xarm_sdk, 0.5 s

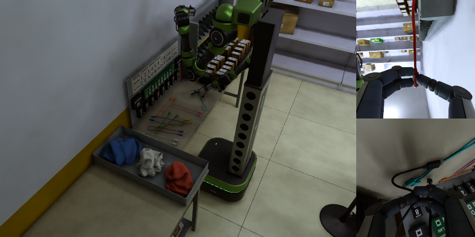R 320 -155 49, 75 27 -61, -12 95 28, 0, tips 0 -4 128, 12 5 130, -12 4 130. L 436 -77 715, -4 -99 -15, 99 -6 15, 2, tips 0 9 127, 12 -10 131, -12 -10 131. Base. Camera -429 1687 1490, 35 -66 -67, -88 -48 1
right.set_servo_cartesian([319.8, -154.8, 48.7, 155.4, 48.1, 168.5])
right.set_gripper_position(0)
right.move_thumb(0.0, -4.4, 128.1)
right.move_index(11.5, 4.6, 129.5)
right.move_middle(-11.5, 4.1, 129.7)
left.set_servo_cartesian([436.4, -77.4, 714.7, 135.2, 78.1, 42.3])
left.set_gripper_position(16)
left.move_thumb(0.0, 9.3, 126.6)
left.move_index(11.5, -10.4, 130.7)
left.move_middle(-11.5, -9.8, 131.0)
base.move(0.0, 0.0, 0.0)

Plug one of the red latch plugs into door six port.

right.set_servo_cartesian([319.9, -154.8, 48.7, 155.4, 48.1, 168.5])
right.move_thumb(0.0, 6.1, 121.3)
right.move_index(11.5, -4.1, 124.8)
right.move_middle(-11.5, -4.3, 124.7)
left.set_servo_cartesian([436.4, -77.4, 714.7, 135.3, 78.1, 42.3])
left.set_gripper_position(0)
left.move_thumb(0.0, 1.0, 121.6)
left.move_index(11.5, -1.6, 125.6)
left.move_middle(-11.5, 0.1, 125.0)
